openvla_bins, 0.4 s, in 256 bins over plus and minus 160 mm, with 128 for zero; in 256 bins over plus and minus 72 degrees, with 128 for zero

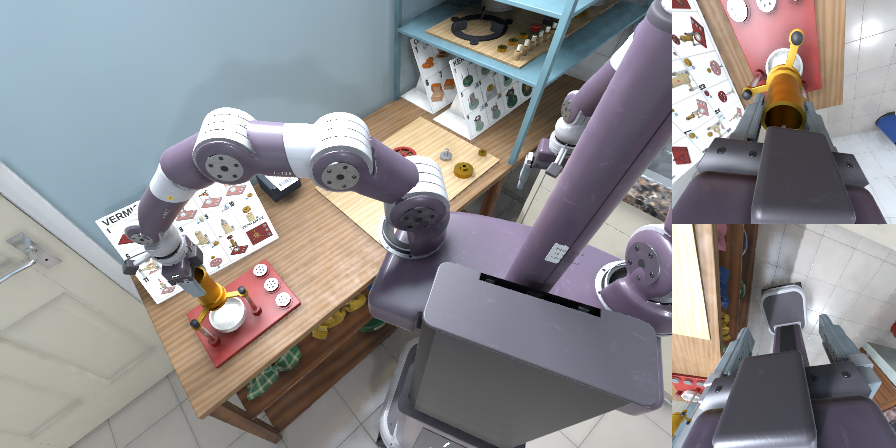R 505 -89 857, 12 60 79, 90 27 -34, 94. L -328 135 846, 12 60 79, 21 76 -61, 54. Base. Camera 948, -12 -60 -79

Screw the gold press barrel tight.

128 128 128 128 128 128 255 129 128 128 124 105 98 181 128 128 128
